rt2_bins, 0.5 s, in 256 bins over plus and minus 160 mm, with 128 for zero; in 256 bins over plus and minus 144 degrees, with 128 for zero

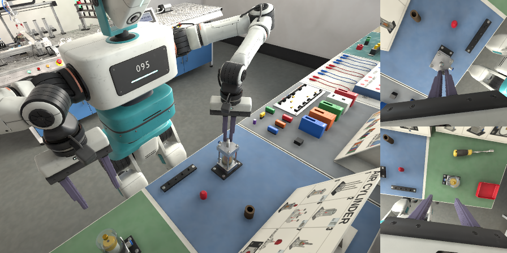R 305 -288 233, 0 0 -100, -8 -100 0, 71. L 362 161 134, -1 0 -100, -82 -58 1, 9. Base. Camera 696 -318 684, -57 51 -65, 71 70 -7

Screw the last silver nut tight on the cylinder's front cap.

0 128 128 128 128 128 128 113 127 130 126 128 128 128 207 128 128 128
